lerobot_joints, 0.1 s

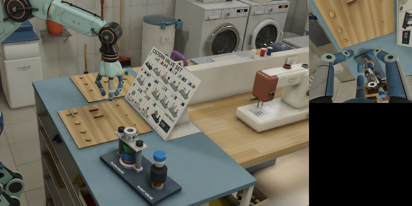R joints 34 36 65 4 74 8, 501 -335 213, 0 0 -100, 73 -68 0, 39, tips 0 -27 146, 24 14 146, -24 14 147. Torso joints 300. Base. Camera 115 -1593 902, 37 80 -48, 92 -39 6
{"j1.pos": 34.0, "j2.pos": 36.0, "j3.pos": 65.3, "j4.pos": 3.5, "j5.pos": 73.6, "j6.pos": 8.3, "grip.pos": 28, "thumb_x.pos": 0.0, "thumb_y.pos": -27.5, "thumb_z.pos": 146.2, "index_x.pos": 24.1, "index_y.pos": 13.8, "index_z.pos": 146.4, "middle_x.pos": -24.1, "middle_y.pos": 13.7, "middle_z.pos": 146.7, "t1.pos": 300.4, "forward.pos": 0.0, "left.pos": 0.0, "turn_left.pos": 0.0}

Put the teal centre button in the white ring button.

{"j1.pos": 34.0, "j2.pos": 35.8, "j3.pos": 65.6, "j4.pos": 3.5, "j5.pos": 73.5, "j6.pos": 8.4, "grip.pos": 28, "thumb_x.pos": 0.0, "thumb_y.pos": -27.5, "thumb_z.pos": 146.1, "index_x.pos": 24.3, "index_y.pos": 13.6, "index_z.pos": 146.1, "middle_x.pos": -24.1, "middle_y.pos": 13.9, "middle_z.pos": 147.3, "t1.pos": 300.4, "forward.pos": -1.9, "left.pos": 33.8, "turn_left.pos": 0.0}
